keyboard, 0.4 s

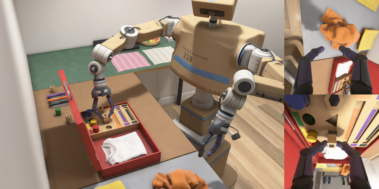R -169 817 1052, 14 93 -35, 92 0 39, 19, tips 0 -18 145, 0 18 146. L 252 759 749, -35 90 -26, -74 -44 -51, 40, tips 0 28 146, 0 -28 147. Base. Camera 905, 1 55 83, 100 -1 0

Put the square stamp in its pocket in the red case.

R> f6 w3 x15
